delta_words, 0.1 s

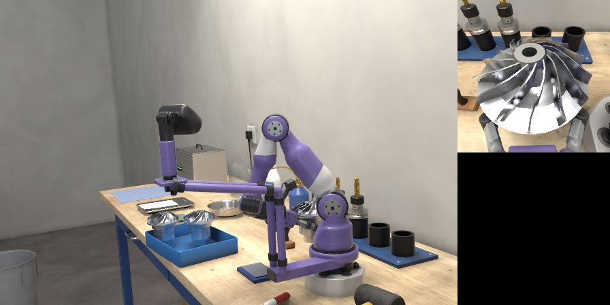R 201 418 1409, 79 43 44, 49 0 -87, 63. Camera 525, -1 14 99, 100 7 0

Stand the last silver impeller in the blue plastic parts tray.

R left 11 up 2 away 8 ccw 3 close 10
